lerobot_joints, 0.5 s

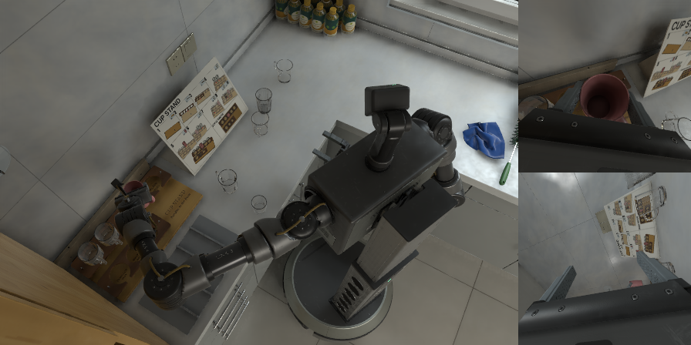R joints -27 19 -45 136 22 1 -93, 342 -84 196, 90 39 20, 12 21 -97, 110. L joints 109 86 -116 96 -34 1 -90, 571 587 238, 74 -15 -65, -19 -98 0, 74. Torso joints 763. Base. Camera -235 544 1468, 42 -25 -87, -58 -81 -5
{"right_j1.pos": -26.8, "right_j2.pos": 19.1, "right_j3.pos": -44.6, "right_j4.pos": 136.4, "right_j5.pos": 22.2, "right_j6.pos": 0.5, "right_j7.pos": -93.1, "right_grip.pos": 100, "left_j1.pos": 109.4, "left_j2.pos": 86.0, "left_j3.pos": -116.4, "left_j4.pos": 96.1, "left_j5.pos": -33.7, "left_j6.pos": 1.5, "left_j7.pos": -90.2, "left_grip.pos": 67, "t1.pos": 763.4, "forward.pos": 0.0, "left.pos": 0.0, "turn_left.pos": 0.0}

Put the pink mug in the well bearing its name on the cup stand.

{"right_j1.pos": -26.9, "right_j2.pos": 19.1, "right_j3.pos": -44.6, "right_j4.pos": 136.3, "right_j5.pos": 22.2, "right_j6.pos": 0.8, "right_j7.pos": -93.0, "right_grip.pos": 100, "left_j1.pos": 98.3, "left_j2.pos": 72.9, "left_j3.pos": -122.4, "left_j4.pos": 58.4, "left_j5.pos": -20.5, "left_j6.pos": 37.7, "left_j7.pos": -104.1, "left_grip.pos": 58, "t1.pos": 764.2, "forward.pos": -0.1, "left.pos": 0.0, "turn_left.pos": 0.0}
